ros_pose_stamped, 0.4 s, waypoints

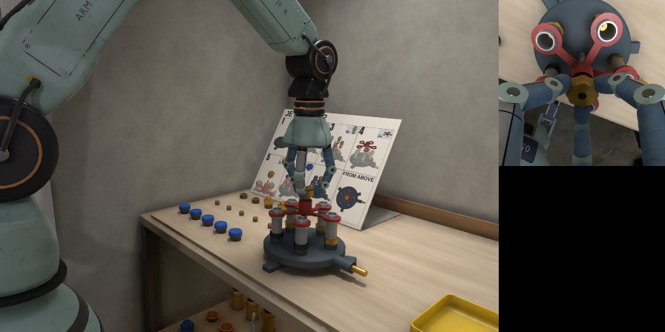R 475 -47 158, -1 0 -100, -6 -100 0, 25, tips 0 -20 146, 17 12 146, -18 10 146. Camera -91 -538 379, 63 74 -23, 76 -65 0
pose: {position: {x: 0.4745, y: -0.0474, z: 0.1585}, orientation: {x: 1.000, y: -0.029, z: -0.004, w: 0.001}}
gripper: {position: 0.0251}
thumb: {thumb_x: 0.0000, thumb_y: -0.0199, thumb_z: 0.1460}
index: {index_x: 0.0170, index_y: 0.0119, index_z: 0.1459}
middle: {middle_x: -0.0182, middle_y: 0.0105, middle_z: 0.1460}

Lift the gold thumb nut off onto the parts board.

pose: {position: {x: 0.4748, y: -0.0470, z: 0.1595}, orientation: {x: 0.925, y: 0.381, z: -0.003, w: -0.002}}
gripper: {position: 0.0103}
thumb: {thumb_x: 0.0000, thumb_y: -0.0054, thumb_z: 0.1395}
index: {index_x: 0.0007, index_y: -0.0007, index_z: 0.1361}
middle: {middle_x: 0.0002, middle_y: 0.0010, middle_z: 0.1365}
